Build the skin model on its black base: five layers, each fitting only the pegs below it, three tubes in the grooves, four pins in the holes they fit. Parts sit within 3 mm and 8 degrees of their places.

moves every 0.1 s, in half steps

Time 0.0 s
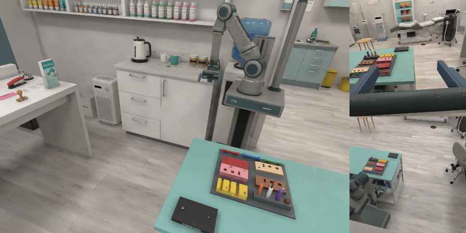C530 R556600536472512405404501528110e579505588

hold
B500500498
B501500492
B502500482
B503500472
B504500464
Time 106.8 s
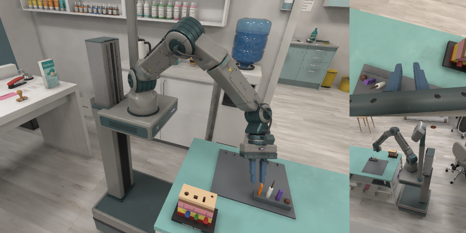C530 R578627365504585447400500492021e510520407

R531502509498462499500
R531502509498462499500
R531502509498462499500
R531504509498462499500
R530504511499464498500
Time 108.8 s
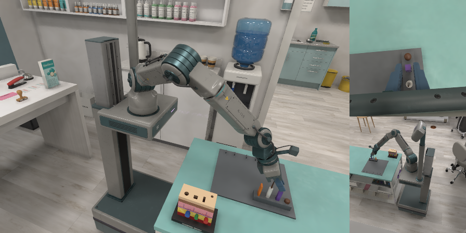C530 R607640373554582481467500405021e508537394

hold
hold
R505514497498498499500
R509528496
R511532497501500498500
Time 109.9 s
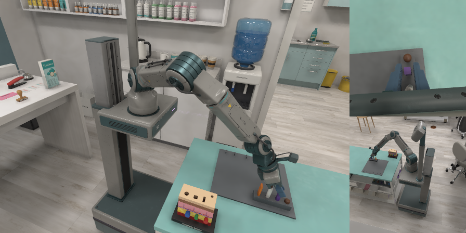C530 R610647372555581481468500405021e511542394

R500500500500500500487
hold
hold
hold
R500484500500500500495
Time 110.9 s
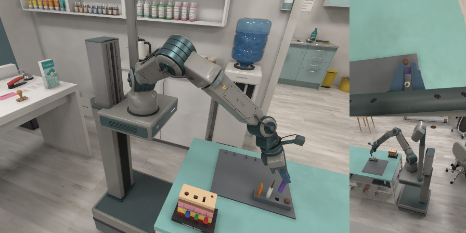C530 R606626369554581478462500408011e503532395

R455444468500534500500
R448464464499538502500
R445476466499538502500
R442484465500538500500
R439488466500538500500
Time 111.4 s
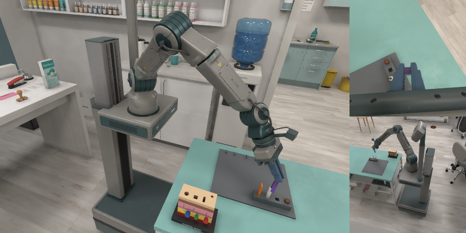C530 R591618360543581461432500426011e501517404

R438492468500538500500e489476518
R437492474500538500500
R434492477500538500500
R432492483499536502500
R433492487499536502500
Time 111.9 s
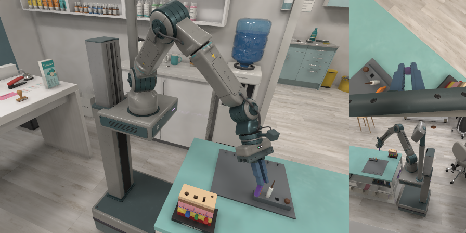C530 R574616354527581448411500454011e498510409

R430492490500538500500
R431492495500538500500
R430492497499538502500
R430494499499538502500e487484511
R429494501500538500500
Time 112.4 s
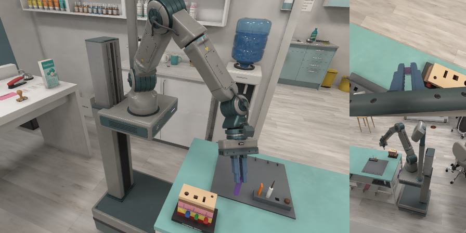C530 R555614353507581442401500488011e495505414

R429494502502538501500
R430494505502536501500
R430496505499536502500
R427498506499538502500
R425502508500538500500
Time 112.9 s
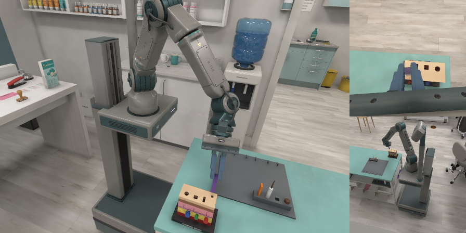C530 R535613355487581443403501522011e492501418

R430510505500530500500
R443520502500518500500
R464522502
R485512502e494504492
hold
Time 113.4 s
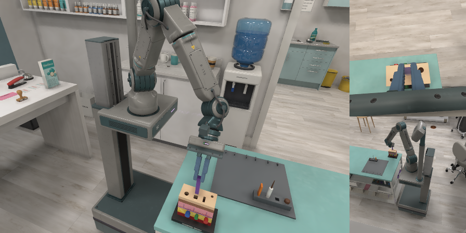C530 R525617355481581445406501534011e490500418

hold
R500500500
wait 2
R496508491502502501500
R494516486502502499500
R495516488
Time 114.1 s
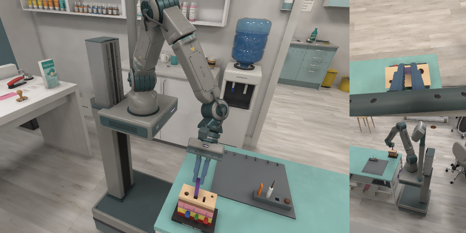C530 R524618354481582446406500534011e490502416

R497512497
R500510500
R502510501
hold
hold
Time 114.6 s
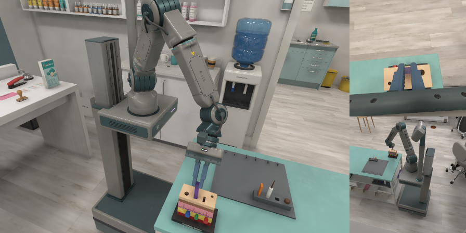C530 R524621353481582446406501534011e490503414

hold
R500512500
R500524500
R500534500
R500536500
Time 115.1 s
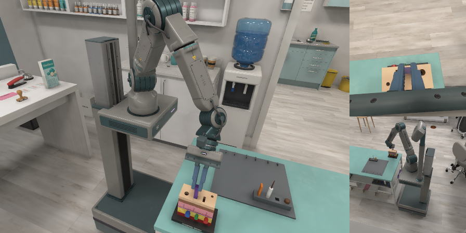C530 R524625353481582446406501534011e492505412

R500534500
R500534500
R500530500
R500524500
R500514500
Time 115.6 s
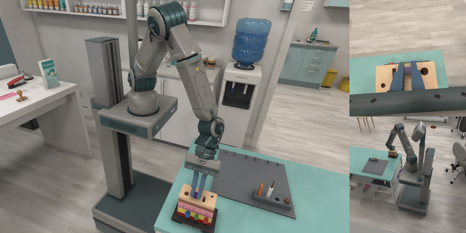C530 R524634353481582446406501534011e496511408

hold
hold
R501500498500500500500
hold
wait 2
R500500500500500500518
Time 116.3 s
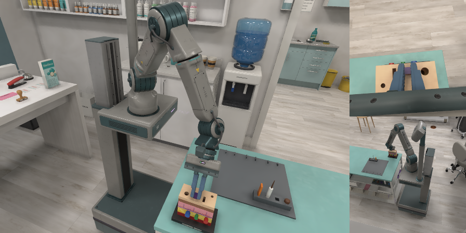C530 R524634353481582445406501534011e496511408

hold
hold
R500500500
hold
R507482510502500501500
R517460521502498501500
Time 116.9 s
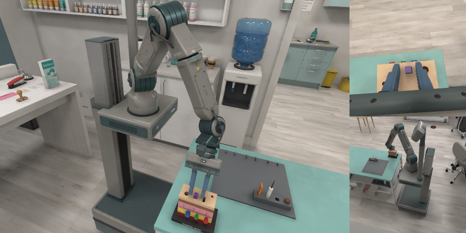C530 R525631354481582446406500534029e496510409

R536460527500486500500
R555480526500474500500
R560496521500466500500
R555500518500464500500
R549502516500462500500
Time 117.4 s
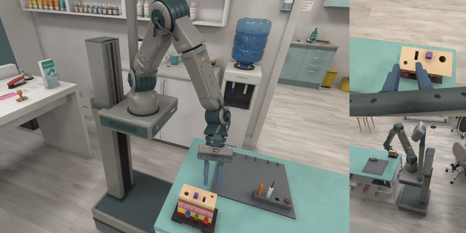C530 R539627360496582443400500508029e497506414

R549504516500462500500
R549506516500462500500e500504494
R549506516500464500500
R548506516502464499500
R549506516501462498500
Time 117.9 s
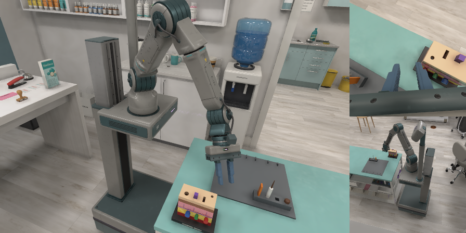C530 R552629365516582445404500473029e498507413

R549508516500462500500
R548508516500464500500
R549508516500462500500
R549508518500462500500
R549508518500464500500
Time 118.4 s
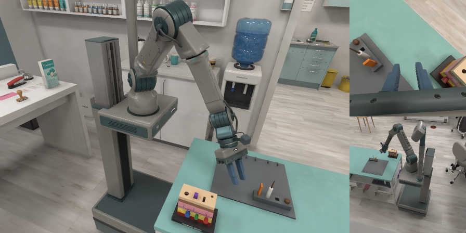C530 R565631369533582453419500442029e499509411

R547508518501464498500
R547508518501462498500
R545508517500462500500
R546512520500462500500
R549512518500462500500
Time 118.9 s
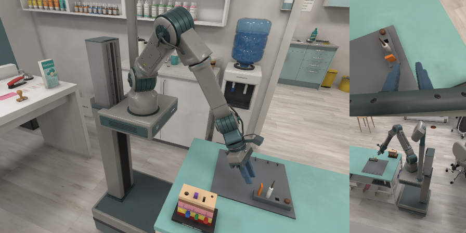C530 R578634374547582468444500417029e501514407

R547514518500464500500
R547514518500464500500
R546522515500470500500
R542528512501480498500
R531522509501490498500
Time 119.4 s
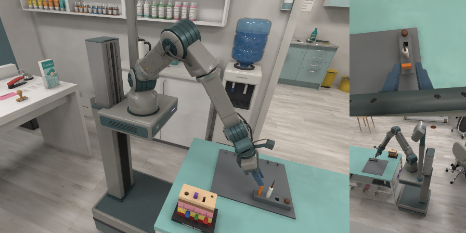C530 R590640378554582481467500406029e506521403

R514508502500496500500
hold
hold
hold
R504516499500502500500
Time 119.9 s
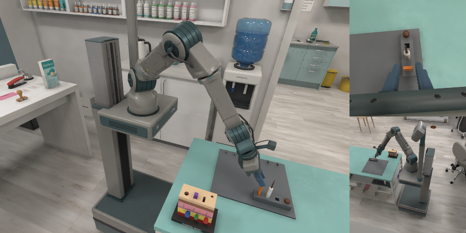C530 R591640378554582482468500405029e507523403

R509530498
R509534496502502501500
R507526496
R504516499
hold
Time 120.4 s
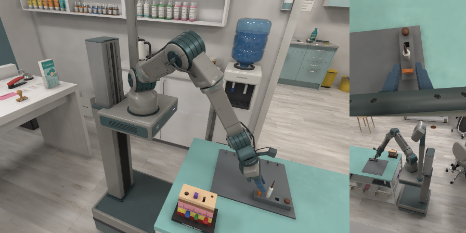C530 R593647377553583482467500406029e510529400

R500502500
hold
hold
hold
R500500500500500500485
hold
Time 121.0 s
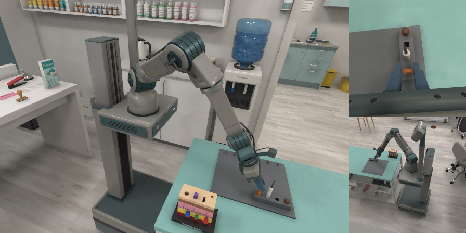C530 R593647377553583482467500406019e510529400

hold
hold
R500484500500500500492
R500454500
R485432496
R460422487
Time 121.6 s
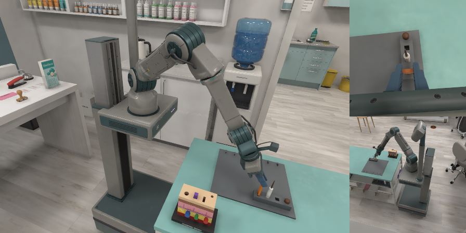C530 R592639377553582481467500406019e509522405

R437428474
R419438464
R411448462
R407454461
R405456460
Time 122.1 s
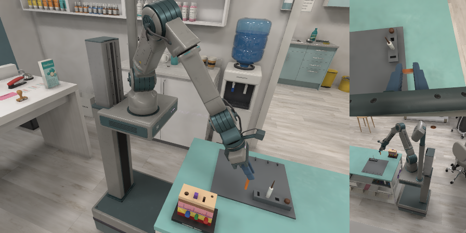C530 R571623368553582481467500406019e490508408

R405458462500502500500
R403462462
R403466460e438474520
R403474460
R405484460
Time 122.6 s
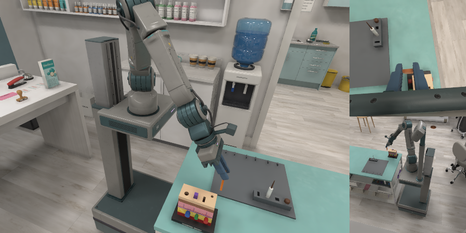C530 R544613358553582481466500406019e471500413

R420502467
R446522476
R474528488
R491518495
hold
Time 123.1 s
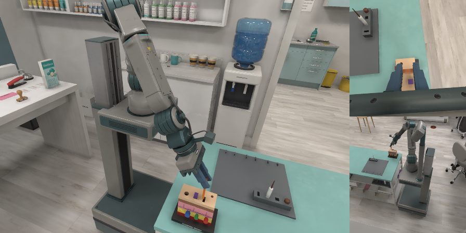C530 R531617353553582481466500406019e463503409

hold
R500500500
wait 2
R504508499
R508514500
R506516500500502500500
